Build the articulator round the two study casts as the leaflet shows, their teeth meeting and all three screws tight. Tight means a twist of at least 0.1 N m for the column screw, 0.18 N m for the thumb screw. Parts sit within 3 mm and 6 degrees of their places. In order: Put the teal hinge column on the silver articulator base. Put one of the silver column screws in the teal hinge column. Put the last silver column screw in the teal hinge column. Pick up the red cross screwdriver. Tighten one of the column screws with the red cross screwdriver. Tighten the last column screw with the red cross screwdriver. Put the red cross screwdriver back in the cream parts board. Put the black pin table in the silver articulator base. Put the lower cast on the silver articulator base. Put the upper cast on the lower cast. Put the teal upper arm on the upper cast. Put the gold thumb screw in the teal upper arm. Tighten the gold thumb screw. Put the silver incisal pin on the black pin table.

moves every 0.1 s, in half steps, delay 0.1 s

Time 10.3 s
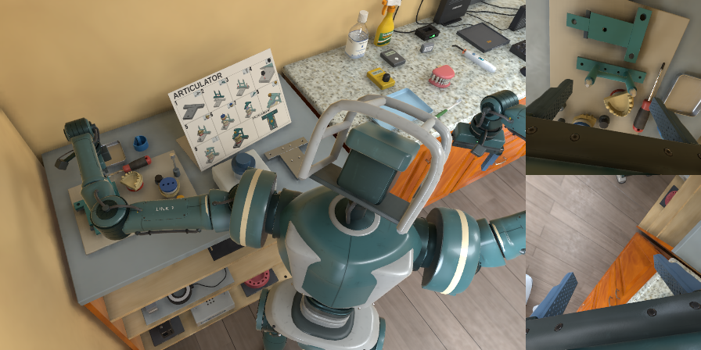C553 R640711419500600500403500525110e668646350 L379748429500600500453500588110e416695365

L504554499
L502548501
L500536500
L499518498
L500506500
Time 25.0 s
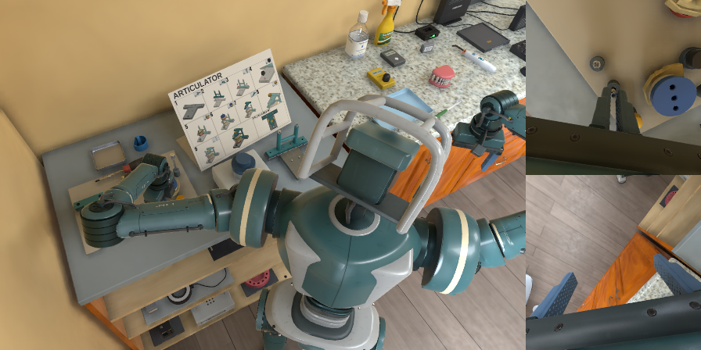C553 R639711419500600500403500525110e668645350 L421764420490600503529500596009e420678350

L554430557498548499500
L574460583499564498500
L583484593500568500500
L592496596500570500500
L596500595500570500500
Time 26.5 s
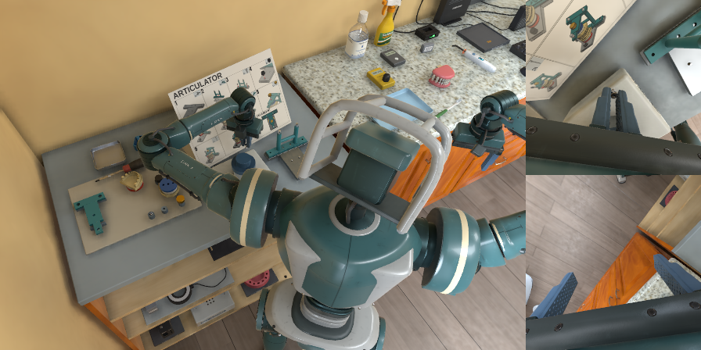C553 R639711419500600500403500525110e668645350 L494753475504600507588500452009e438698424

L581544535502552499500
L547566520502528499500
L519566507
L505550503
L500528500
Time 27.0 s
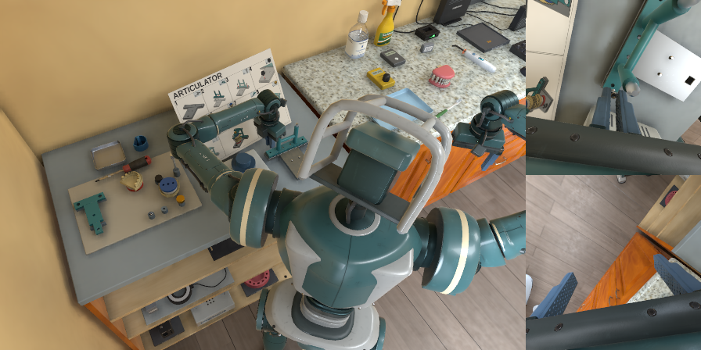C553 R639711419500600500403500525110e668645350 L510766482506600506568500427009e448704432

L498512501500500500500
hold
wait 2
L498500501
L496500501
L496506501
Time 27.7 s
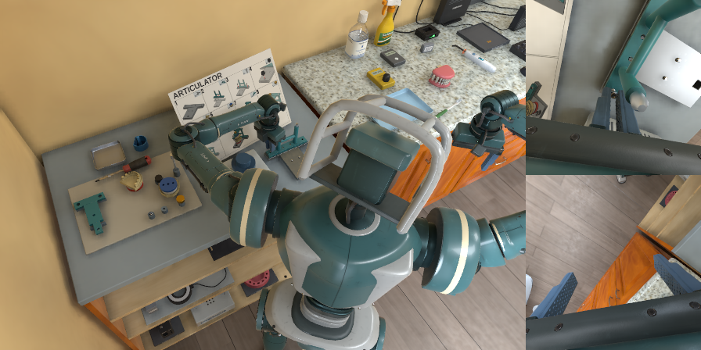C553 R640711419500600500403500525110e668645350 L510768482507600506568500427009e448705431

L498510499
L499512498
L501514498
L500500500
hold
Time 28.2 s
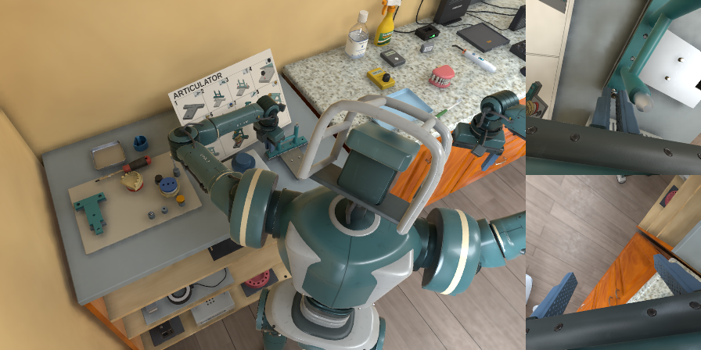C553 R639711419500600500403500525110e668645350 L509769482507600507568501427009e448705431

hold
hold
hold
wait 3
L501500498
L503500495
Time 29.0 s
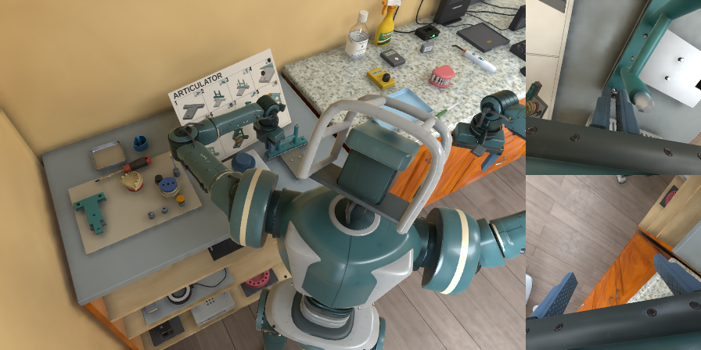C553 R639711419500600500403500525110e668645350 L509769482507600506568500427009e448705431

hold
hold
L500500500
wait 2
L501500502
L499502504
L499506504
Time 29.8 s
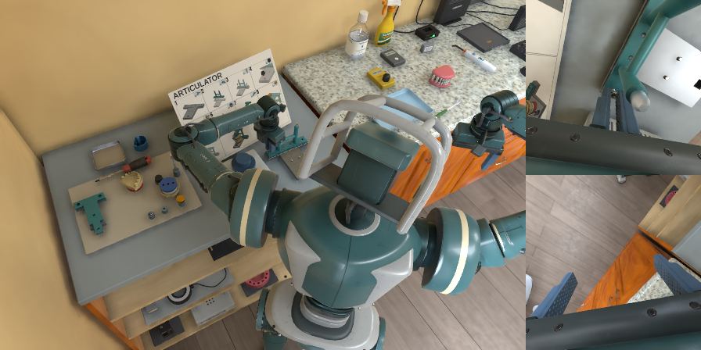C553 R639711419500600500403500525110e668645350 L510769482507600506568500427009e448705431

L501510502
L500512500
L500512500
L500510500
hold
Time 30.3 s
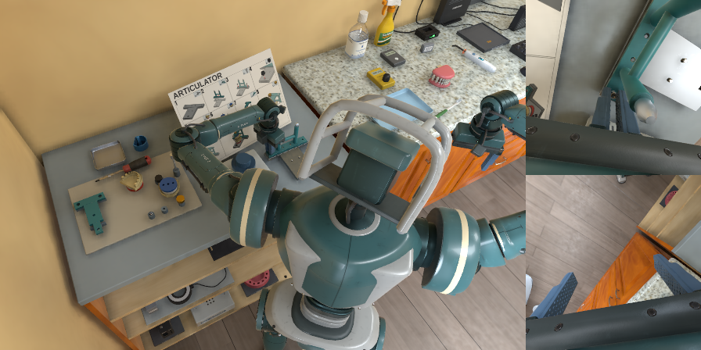C553 R639711419500600500403500525110e668645350 L510772482507600506568500427009e448706431

L500500500
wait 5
L501500502500500500514
L501500502500500500510
hold
hold
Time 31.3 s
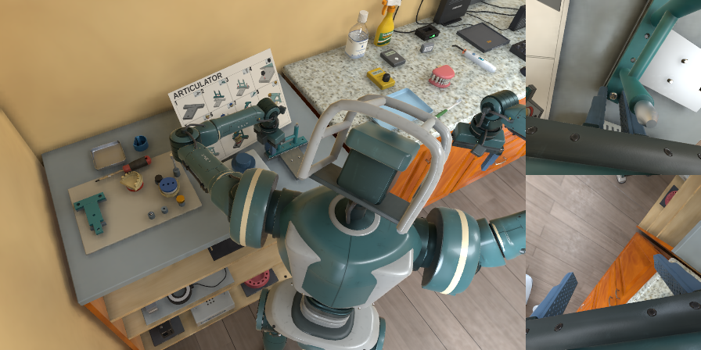C553 R639711419500600500403500525110e668645350 L510772482506600506568500427019e448706431

hold
L500486500
L498468501
L489442497500494500500
L478422490500488500500
L446428478500466500500
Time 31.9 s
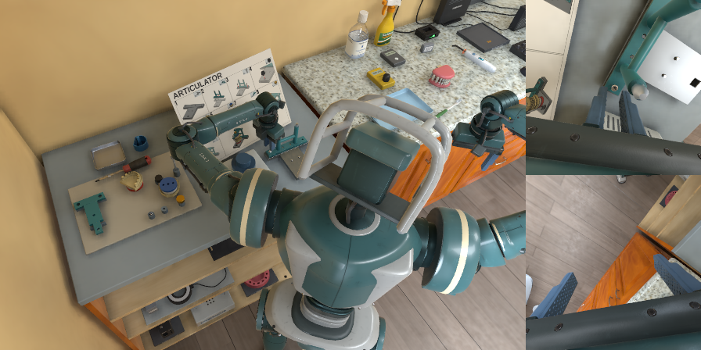C553 R640711419500600500403500525110e668645350 L507761481506600507571500430019e446702430

L411456465500438500500
L383482455498420501500
L375494449498416501500
L374498447500416500500
L377500448500414500500
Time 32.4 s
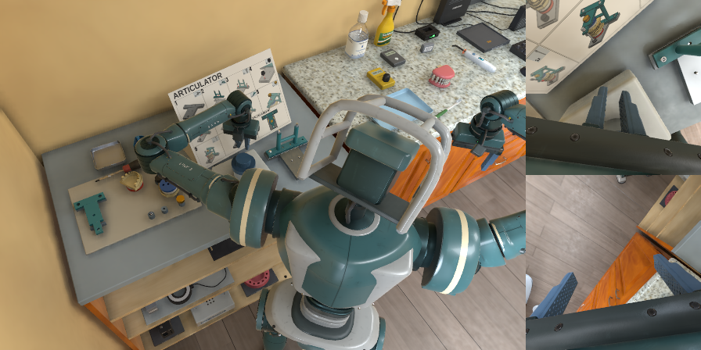C553 R639711419500600500403500525110e668645350 L479754469501600509599500489019e427696410

L376500444500414500500
L378502437498414501500
L383500428498412501500
L389498418500412500500e476460388
L393498412500414500500e487460389
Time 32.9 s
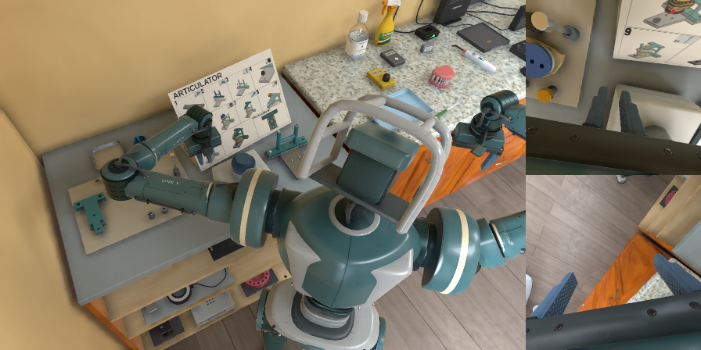C553 R639711419500600500403500525110e668645350 L448754451494600507577500563019e417685381

L400500412500414500500e496464393
L401502408498414501500e504466399
L400502406498416501500e511470401
L401506408500418500500e516474412
L403518409498418501500
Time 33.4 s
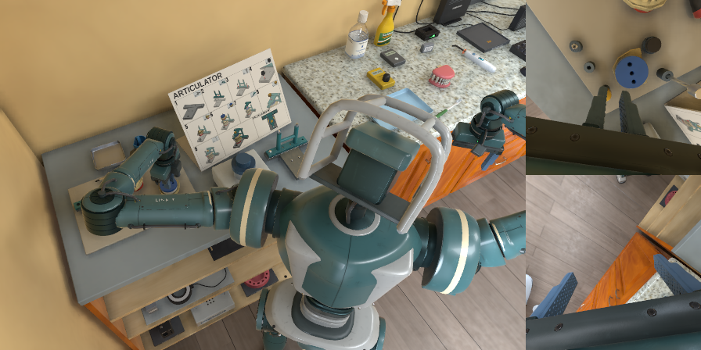C553 R639711419500600500403500525110e668645350 L422755426491600501511500599019e419677355

L424538430498436501500
L454564455500460500500
L479568479501482502500
L493554492e494512516
L498532499e495512512
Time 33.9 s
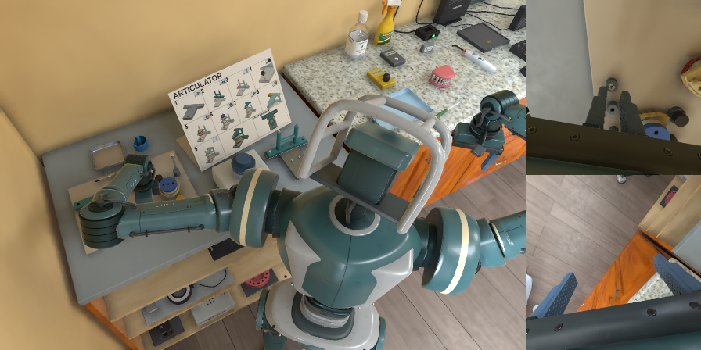C553 R639711419500600500403500525110e668645350 L411769415491600498477500597019e420676351

L500512500500500500500
hold
hold
hold
L500504500
L502508499
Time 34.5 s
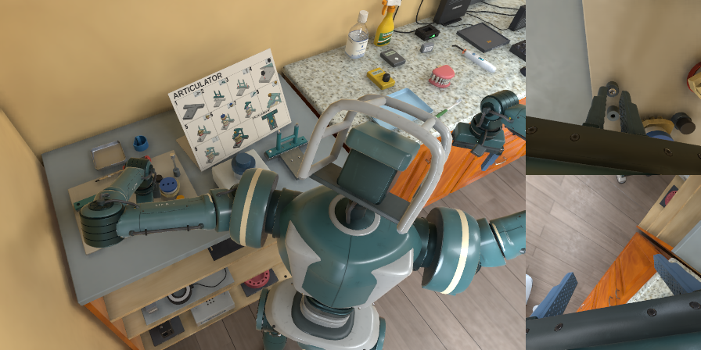C553 R639711419500600500403500525110e668645350 L411770415491600498477500597019e419677351

L501510498
L501510498
L500512500
L500512500
L500512500
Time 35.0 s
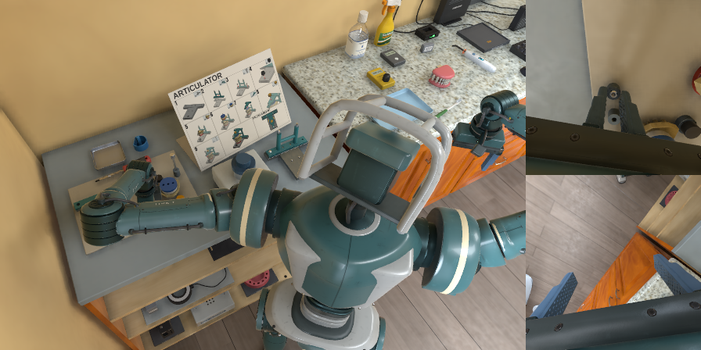C553 R639711419500600500403500525110e668645350 L411773414491600498477500597019e419677353

hold
L500500500
hold
hold
hold
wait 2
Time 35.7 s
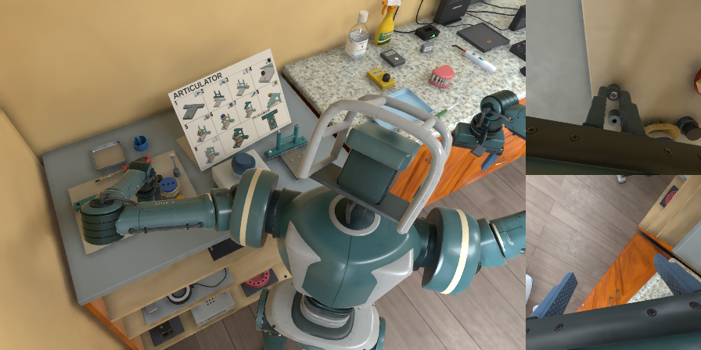C553 R640711419500600500403500525110e668645350 L411773414491600498477500597019e419677353

L500500500500500500481
hold
L500500500
hold
L498496501
L498478501
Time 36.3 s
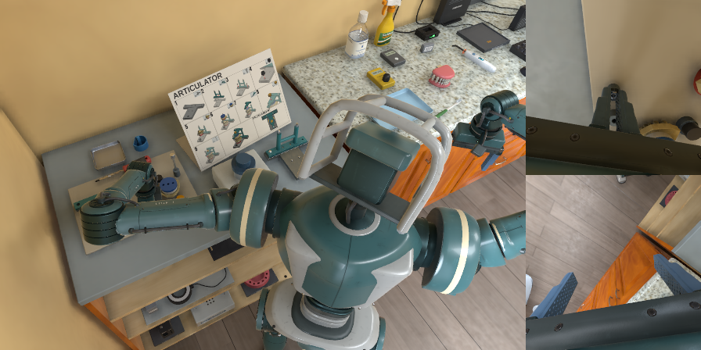C553 R640711419500600500403500525110e668645350 L411773414491600498477500597009e419677353

L500454500
L502424499
L502398499e514482463
L504378501e516482462
L512372507e514482469
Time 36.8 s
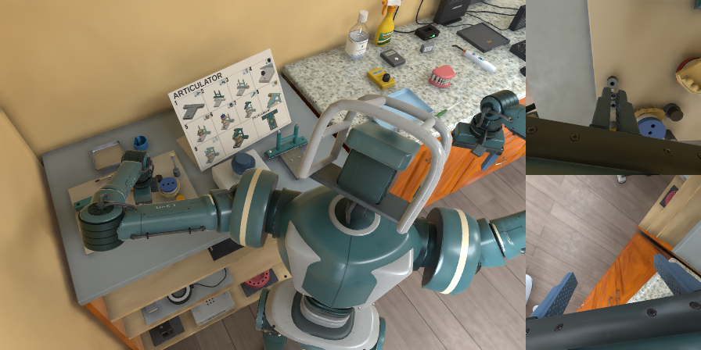C553 R639711419500600500403500525110e668645350 L411755415491600498477500597009e422673345

L537380519499504498500e507484494
L566400535498508499500e495490520
L595440554498510501500e482502553
L613474567500512500500
L620496576499514498500
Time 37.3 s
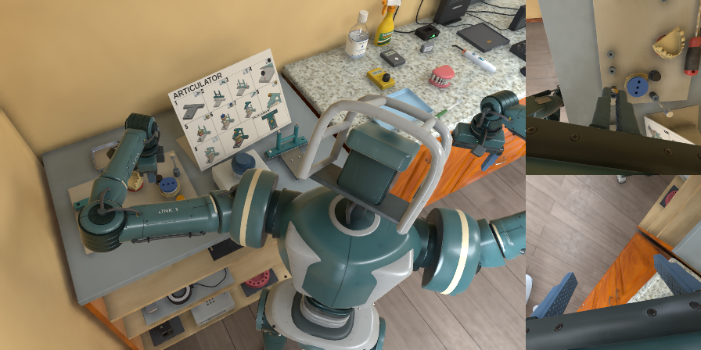C553 R640711419500600500403500525110e668645350 L426731423490599498483500598009e420671353

L620502576499514498500
L620500576500514500500
L617498574502514499500
L618500576499514498500
L616502579499514498500
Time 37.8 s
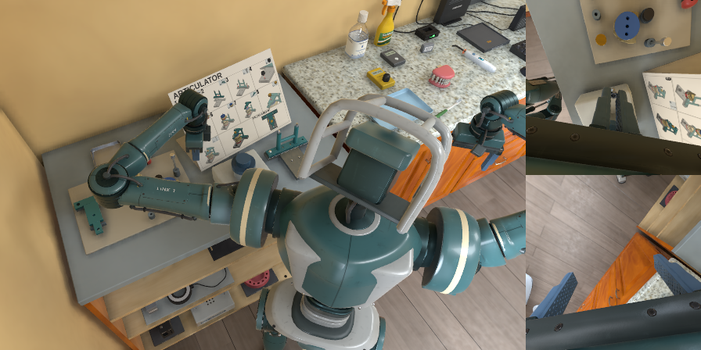C553 R639711419500600500403500525110e668645350 L457730443490600500495500600009e418685388

L618504576500514500500
L619504574502514499500e577560638
L617504574502514499500e582526620
L615502575502514499500e587494606
L615500575502514499500e587472592
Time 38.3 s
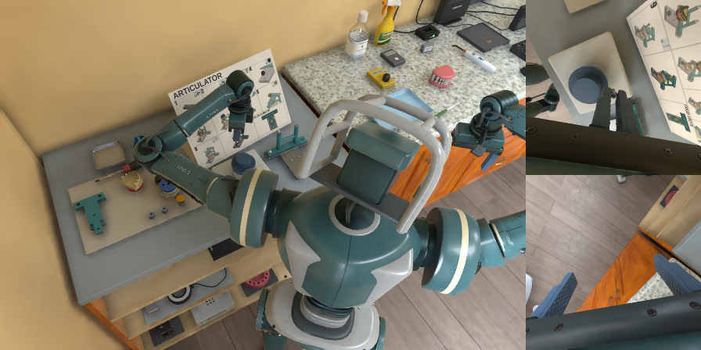C553 R639711419500600500403500525110e668645350 L487731464490600500508501600009e437697423

L615500575502514499500e590458580
L615500573502514499500e596456572
L614500571502514499500e606466563
Re499496502 L616500571501514498500e616480556
L618508570501514498500
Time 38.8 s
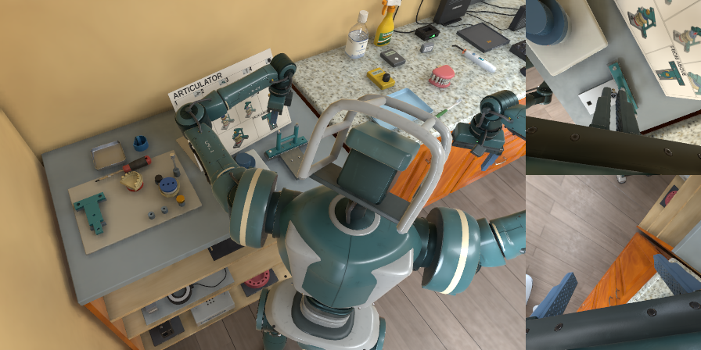C553 R639710419500600500403500525110e668644350 L517730483490599501520501598009e464688442

L609534568502514499500
L594564560502512499500
L561600539501508498500
L531620520
L509622508
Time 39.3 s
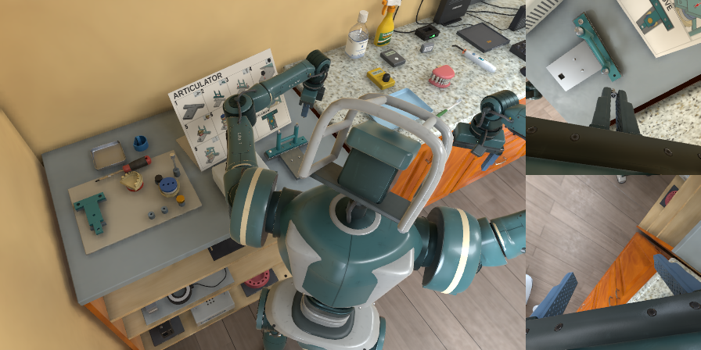C553 R640711419500600500403500525110e668644350 L540745497491600502529501596009e488695448

L499608502
L498582499
L499554498
L500526500
L498508501
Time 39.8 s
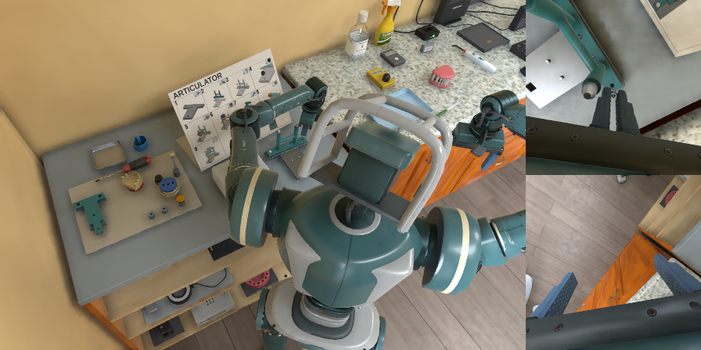C553 R639711419500600500403500525110e668644350 L540766498491600503529500596009e490703447

hold
hold
L498504499
L495508497
hold
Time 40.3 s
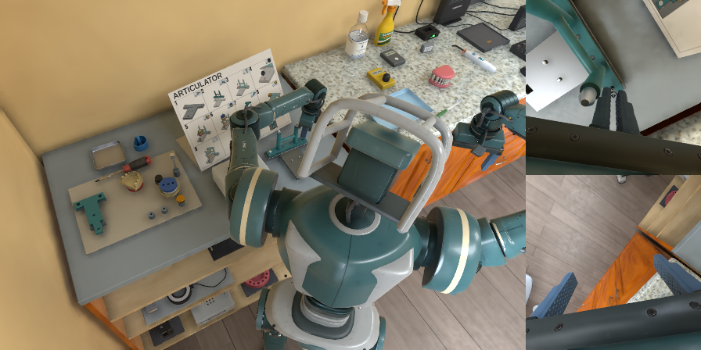C553 R640711419500600500403500525110e668644350 L540768498491600503529500596009e489704446

hold
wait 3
L500502500
L501506502
L501510502
L500512500
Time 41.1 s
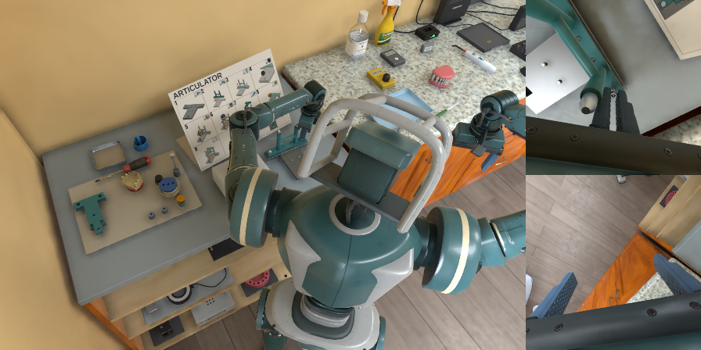C553 R639711419500600500403500525110e668644350 L540769498491600503529500596009e489705446

L500512500
L500510500
L500506500
hold
hold
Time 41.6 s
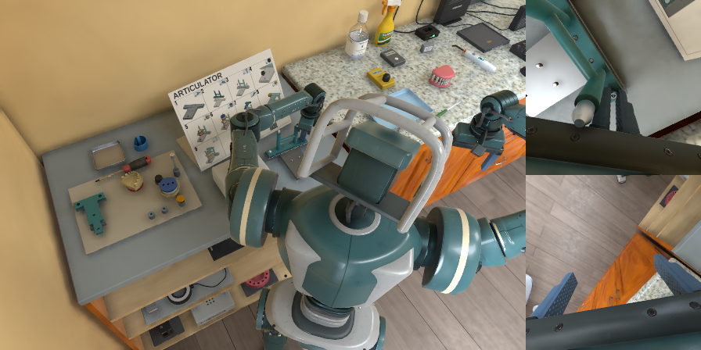C553 R639711419500600500403500525110e668644350 L540772498491600503529500596009e489706446

L500500500500500500514
L500500500500500500510
hold
hold
hold
L500488500
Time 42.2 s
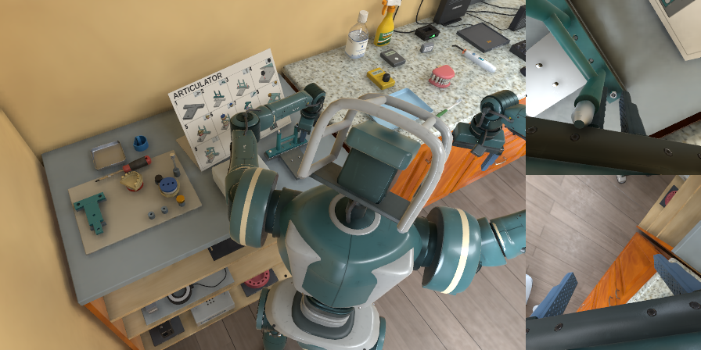C553 R639711419500600500403500525110e668644350 L540772498491600503529500596019e489706446

L500468500
L500434500
L500408500
L500422500
L499464498
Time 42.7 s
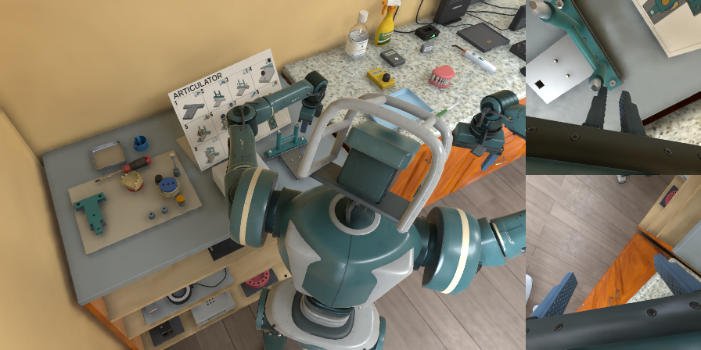C553 R639711419500600500403500525110e668644350 L540755498492600503529499596019e487698447

hold
hold
L499482502500500500524
L501458502
L501426502
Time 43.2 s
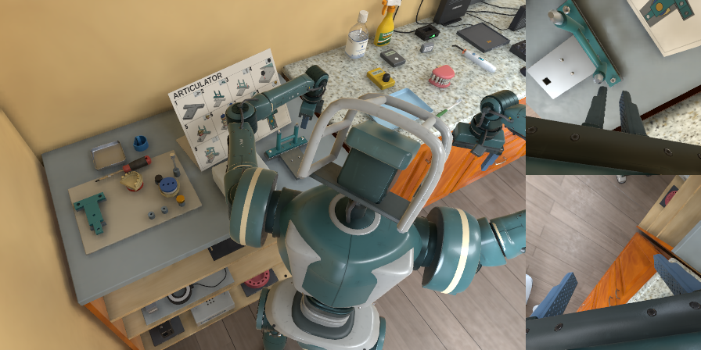C553 R639711419500600500403500525110e668644350 L539751498492600503529500596029e487696447

L498404499
L481388493501498502500
L458390485501496502500
L424418474501488502500e425456486
L390452465501480504500e395466476
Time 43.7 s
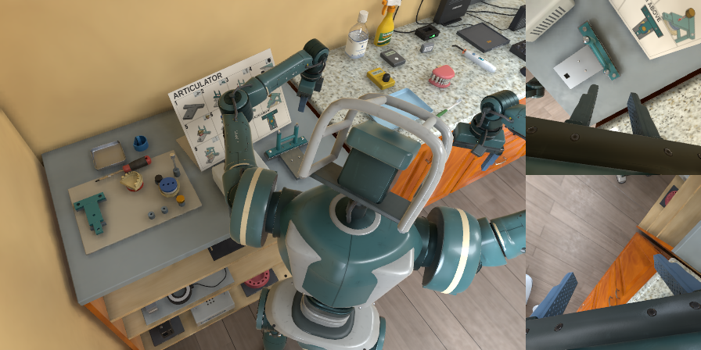C553 R640711419500600500403500525110e668645350 L531725495491599504525499597043e479684447

L374480459502478506500e381480464
L371492456502480506500e383494455
L370500454502480506500
L368500453501478504500
L366500455501478504500
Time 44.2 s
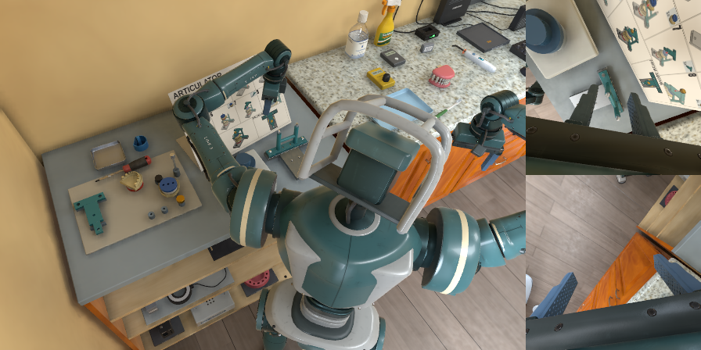C553 R640711419500600500403500525110e668645350 L498722483486599504507497600043e449682434

L365502458502478506500
L367502464502480506500
L368500469502480506500
L368498476502480506500
L367498480502478506500
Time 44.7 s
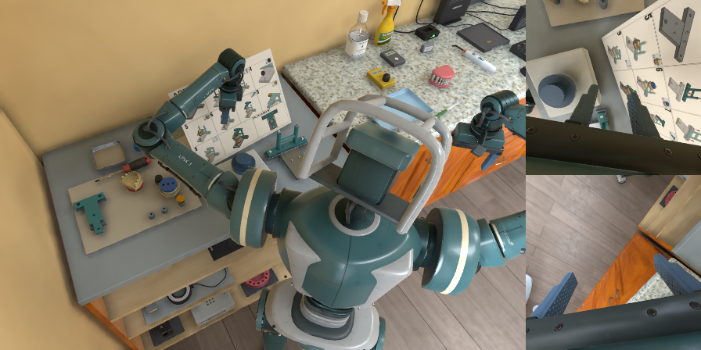C553 R639711419500600500403500525110e668645350 L463722473481598503488494599043e429685414

L365500487502478506500
L365502493500480506500
L363502496500480506500
L365500495502480506500
L365496495502480506500
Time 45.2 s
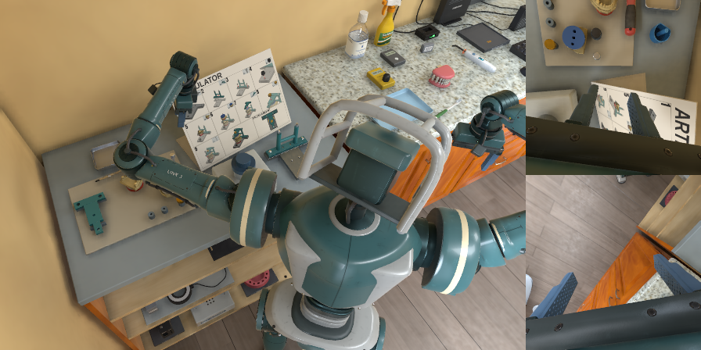C553 R639711419500600500403500525110e668645350 L428722470476597500470493595043e422688400

L366498497502480508500
L368510498502478508500
L375530499502478508500
L400566500502484506500
L432602501501492504500
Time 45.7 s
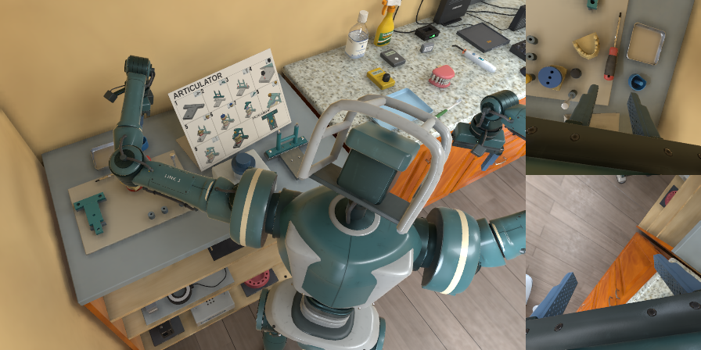C553 R639711419500600500403500525110e668645350 L398726469472596496454490589043e421688398

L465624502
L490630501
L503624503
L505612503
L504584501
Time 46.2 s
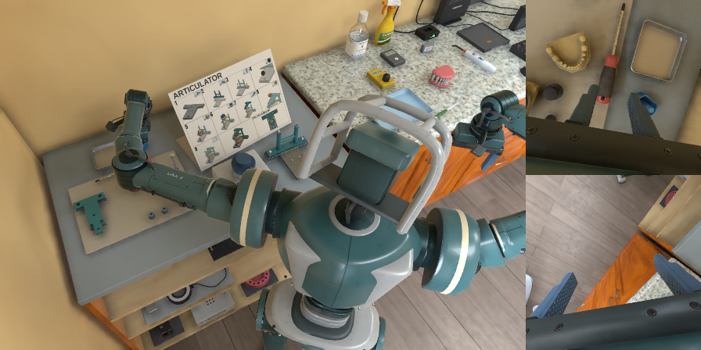C553 R640711419500600500403500525110e668645350 L391760469471596496453490588043e421692399

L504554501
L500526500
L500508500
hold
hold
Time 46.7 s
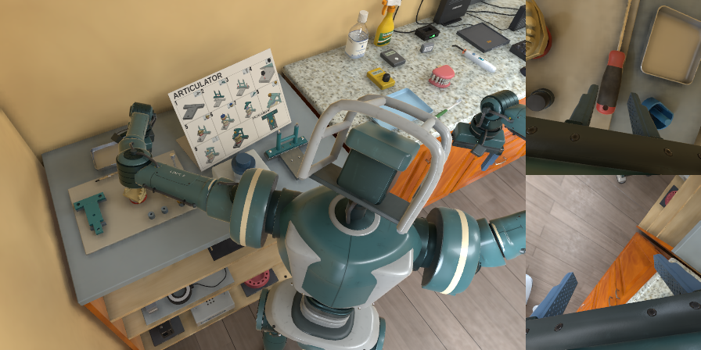C553 R639711419500600500403500525110e668645350 L392767469471596496453490588043e422693400

hold
hold
L500520500
L501540502
L502548501499500498500
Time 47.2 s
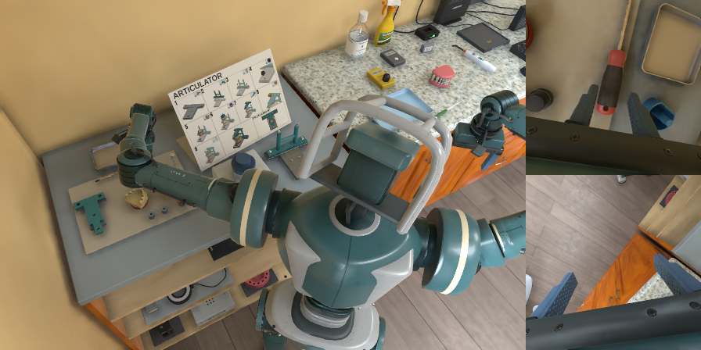C553 R640711419500600500403500525110e668645350 L392771469471596496453490588043e423694402

L500540500
L500524500
L500508500
hold
hold
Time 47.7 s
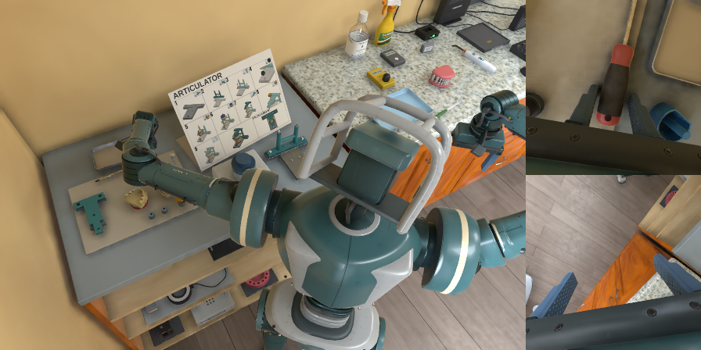C553 R639711419500600500403500525110e668645350 L392776469472596496453490588043e424696403

L500500500500500500494
hold
L500500500500500500494
hold
L500500500500500500494
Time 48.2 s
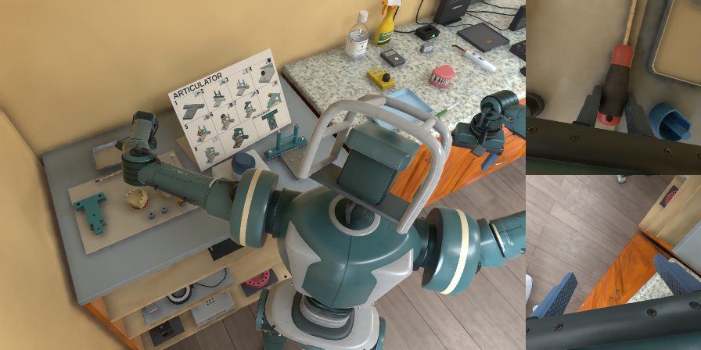C553 R639711419500600500403500525110e668645350 L392776469472596496453490588033e424696403

hold
L500496500500500500494
L500480500501500498500
L498458501503500495500
L499426498505500488500
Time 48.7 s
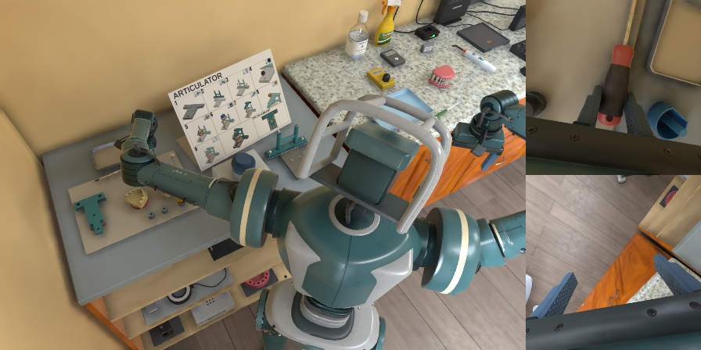C553 R639711419500600500403500525110e668645350 L392772469474596497453490588032e423694402

L501400496505502482500
L505380490507504475500
L515368487509508473500
L535368484508512471500
L554372484508514469500
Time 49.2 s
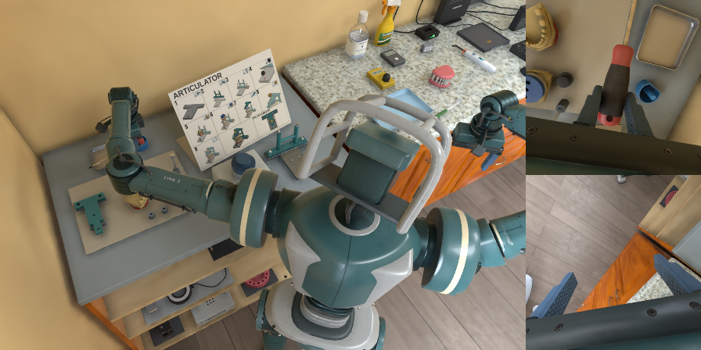C553 R639711419500600500403500525110e668645350 L394745467492600504455493589032e420690393

L577384484508516469500
L594396485508516469500
L611412489506518469500
L624426491506518469500
L638442495504516470500
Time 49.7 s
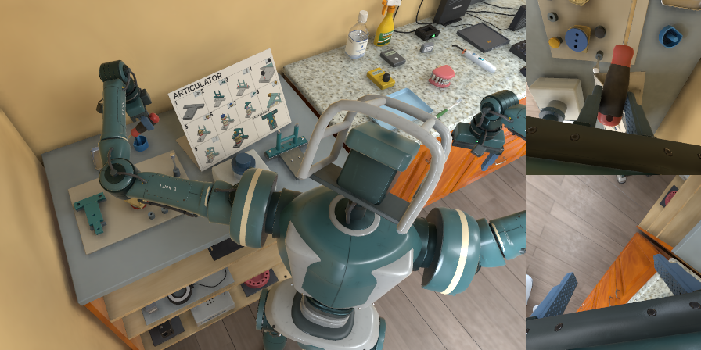C553 R639711419500600500403500525110e668645350 L417718463520597511467497594032e418688388

L644454496503516468500
L648464499504516470500
L646472500504514470500
L647474497504514470500
L648474495502512472500
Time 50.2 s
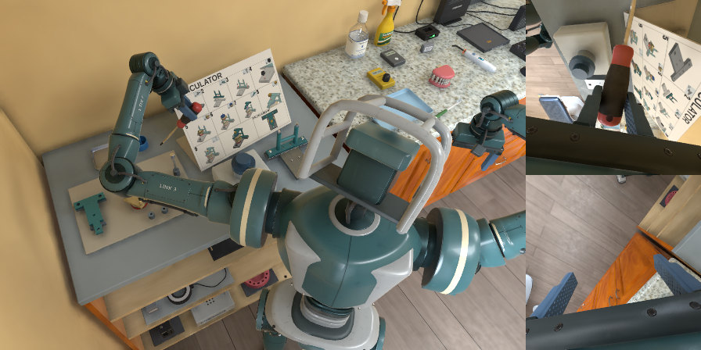C553 R639711419500600500403500525110e668645350 L457706463549587510481499598032e418687389

L651476496502512472500
L652476502502514470500
L652474506504514470500
Re500500500 L652474508501512468500e523496558
L651476511501514466500
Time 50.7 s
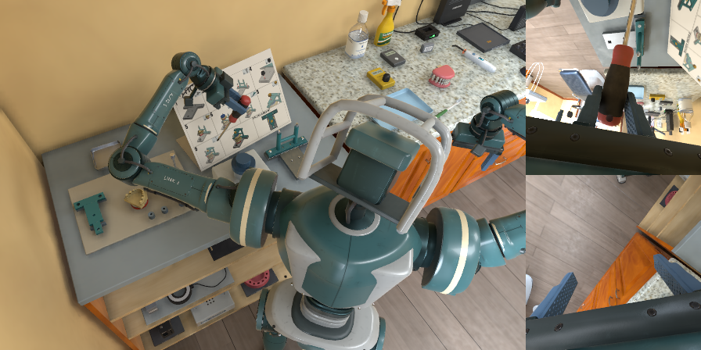C553 R639711419500600500403500525110e668645350 L496700464569572505492500600032e422688401

L649480513500514465500
L647498512499518459500
L636516511497520455500
L603556512496520451500
L565596515494520452500
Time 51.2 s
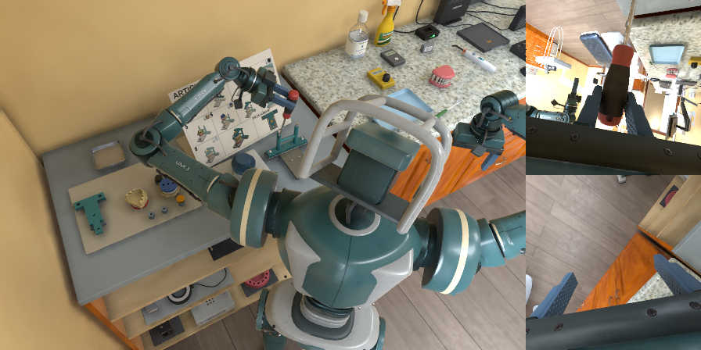C553 R640711419500600500403500525110e668645350 L530701467590542491510499600032e431692417

L525624514493516462500
L503628512495512476500
L497608505497508488500
L498584501
L500556500
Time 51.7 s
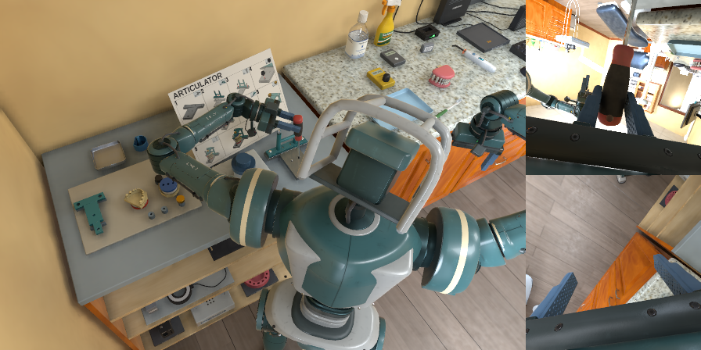C553 R639711419500600500403500525110e668645350 L533729469596522481520500598032e436706420

L500534500
L500516500
L500506500
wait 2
L502502501500500500507
L505506503500502500500
